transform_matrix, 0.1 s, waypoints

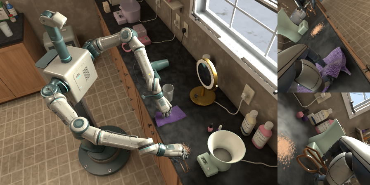R 829 -220 81, 51 -8 -86, 70 63 35, 17, tips 15 19 122, 15 70 122, 7 32 70, -8 29 64, -17 31 56. L 635 37 21, 4 8 -100, -78 63 2, 2, tips 20 -32 122, 21 -62 122, 6 -36 87, -8 -31 78, -19 -32 71. Camera 915 -683 1135, -34 57 -75, 91 40 -11
right matrix: -0.506 0.696 0.510 0.829 0.775 0.626 -0.084 -0.220 -0.378 0.353 -0.856 0.081; gripper: 0.017; thumb: 0.015 0.019 0.122; index: 0.015 0.070 0.122; middle: 0.007 0.032 0.070; ring: -0.008 0.029 0.064; little: -0.017 0.031 0.056
left matrix: -0.627 -0.778 0.042 0.635 -0.774 0.629 0.079 0.037 -0.088 0.017 -0.996 0.021; gripper: 0.002; thumb: 0.020 -0.032 0.122; index: 0.021 -0.062 0.122; middle: 0.006 -0.036 0.087; ring: -0.008 -0.031 0.078; little: -0.019 -0.032 0.071

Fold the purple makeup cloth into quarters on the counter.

right matrix: -0.506 0.696 0.509 0.830 0.775 0.626 -0.084 -0.220 -0.377 0.352 -0.856 0.081; gripper: 0.001; thumb: 0.016 0.030 0.120; index: 0.016 0.059 0.121; ring: -0.008 0.029 0.062; little: -0.017 0.031 0.057
left matrix: -0.628 -0.778 0.039 0.635 -0.774 0.628 0.082 0.037 -0.088 0.021 -0.996 0.020; gripper: 0.025; thumb: 0.017 -0.006 0.123; index: 0.021 -0.057 0.121; little: -0.019 -0.032 0.072
